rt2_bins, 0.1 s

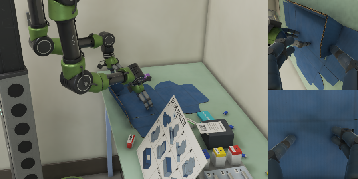R 505 -39 22, 38 -5 -92, -2 -100 5, 76, tips 0 -47 145, 12 46 147, -12 46 146. L 440 112 84, 11 -75 -65, -2 66 -75, 75, tips 0 45 146, 12 -47 148, -12 -48 148. Base. Camera -297 -1551 1043, 39 79 -48, 90 -44 0

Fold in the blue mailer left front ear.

0 128 128 128 128 128 128 98 128 128 128 128 128 128 128 128 128 125 120 126 123 122 117 137 128 126 127 128 132 127 128 132 127 128 128 128
